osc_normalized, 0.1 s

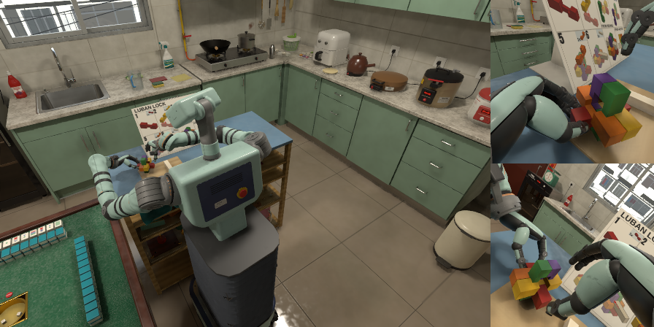R 512 123 121, 28 24 -93, 95 9 31, 62, tips 13 2 104, 18 76 105, 4 77 105. L 569 191 45, -39 -65 -66, -86 51 0, 15, tips 14 -24 104, 19 -52 105, 4 -53 105. Base. Camera -668 349 927, 65 -44 -62, -57 -82 -1

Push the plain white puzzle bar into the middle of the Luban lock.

[-0.023, -0.029, -0.019, -0.080, -0.050, 0.129, -0.53, 0.000, 0.000, 0.000, 0.000, 0.000, 0.000, 0.000, 0.000, 0.000, 0.000, 0.000, 0.000, 0.000, 0.000, 0.000, 0.98, 0.000, 0.000, 0.000, 0.000, 0.000, 0.000, 0.000, 0.000, 0.000, 0.000, 0.000, 0.000]
